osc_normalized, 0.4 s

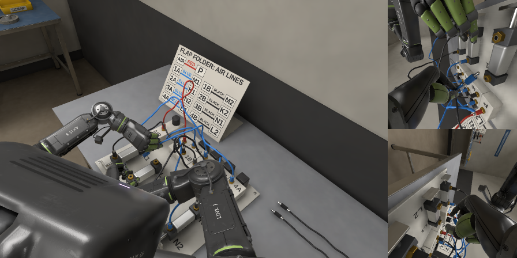R 429 119 97, 71 -50 -50, 57 82 0, 11, tips 15 28 124, 15 65 125, 6 43 74, -10 40 66, -22 39 60. L 545 54 149, 51 -65 -57, 79 61 1, 0, tips 15 -40 125, 17 -52 126, 6 -45 63, -10 -43 55, -22 -42 51. Base. Camera -16 -129 826, 70 8 -71, 17 -98 6

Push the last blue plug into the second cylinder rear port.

[0.117, 0.026, 0.101, -0.030, -0.036, -0.063, 1.00, 0.003, 0.039, -0.007, 0.009, -0.041, -0.006, -0.006, 0.000, -0.003, 0.000, 0.000, 0.000, 0.000, 0.000, 0.000, 0.019, -0.062, 0.001, 0.281, 0.254, 0.087, 1.00, 0.000, 0.000, 0.000, 0.000, 0.000, 0.000, 0.000, 0.000, 0.000, 0.000, 0.000, 0.000, 0.000, 0.000, 0.000, 0.000, 0.000, 0.000]
